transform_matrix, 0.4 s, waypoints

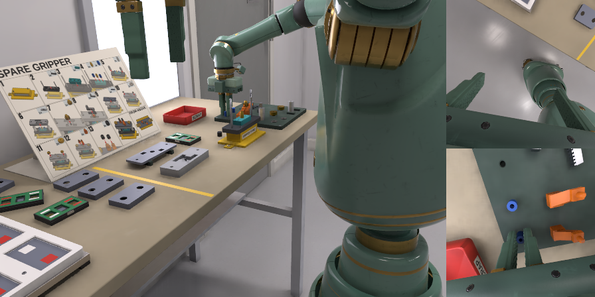R 483 -499 15, 0 0 -100, -97 26 0, 12. L 338 334 323, 0 0 -100, 0 -100 0, 110. Base. Camera 118 826 400, 26 -90 -35, -96 -26 -4
right matrix: -0.259 -0.966 -0.004 0.483 -0.966 0.259 0.002 -0.499 -0.001 0.005 -1.000 0.015; gripper: 0.012
left matrix: 1.000 0.001 0.000 0.338 0.001 -1.000 0.000 0.334 0.000 0.000 -1.000 0.323; gripper: 0.110
base: 0.000 0.000 0.000

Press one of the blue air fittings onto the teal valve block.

right matrix: -0.259 -0.966 0.001 0.455 -0.966 0.259 0.001 -0.463 -0.001 -0.001 -1.000 0.105; gripper: 0.007
